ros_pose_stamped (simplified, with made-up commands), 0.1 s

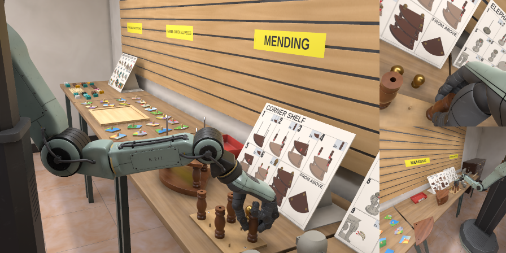R -51 -634 56, 0 0 -100, -6 -100 0, 16, tips 20 39 148, 30 74 149, 8 74 149, -14 52 68. Base. Camera -853 -311 576, 94 -18 -29, -19 -98 0
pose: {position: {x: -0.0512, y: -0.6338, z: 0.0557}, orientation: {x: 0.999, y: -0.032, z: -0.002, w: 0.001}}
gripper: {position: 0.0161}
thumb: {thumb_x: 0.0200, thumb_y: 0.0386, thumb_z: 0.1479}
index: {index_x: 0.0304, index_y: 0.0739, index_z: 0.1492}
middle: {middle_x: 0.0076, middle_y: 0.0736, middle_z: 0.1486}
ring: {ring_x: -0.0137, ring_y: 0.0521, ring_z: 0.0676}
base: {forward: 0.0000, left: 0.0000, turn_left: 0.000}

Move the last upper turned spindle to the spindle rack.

pose: {position: {x: -0.0512, y: -0.6337, z: 0.0556}, orientation: {x: 0.999, y: -0.032, z: -0.002, w: 0.001}}
gripper: {position: 0.0018}
thumb: {thumb_x: 0.0200, thumb_y: 0.0421, thumb_z: 0.1469}
index: {index_x: 0.0299, index_y: 0.0714, index_z: 0.1487}
middle: {middle_x: 0.0076, middle_y: 0.0716, middle_z: 0.1481}
ring: {ring_x: -0.0137, ring_y: 0.0521, ring_z: 0.0677}
